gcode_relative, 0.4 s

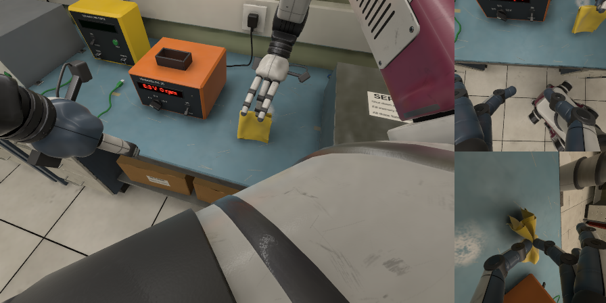R 475 -315 86, -34 46 -82, -49 66 58, 0, tips 0 -6 145, 23 80 145, 0 12 146, -23 78 145. L 427 46 192, 30 -32 -90, -72 -69 1, 45, tips 0 32 145, 23 -103 129, 0 -31 147, -23 -100 131. Camera 125 -33 505, 52 -26 -82, -45 -89 0

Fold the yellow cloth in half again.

T1 G91 G1 X34.1 Y-44.9 Z-30.5 A0.1 B0.2 C0.0 S0.1
T2 G91 G1 X0.0 Y-0.1 Z0.0 A0.0 B0.0 C0.0 S45.2
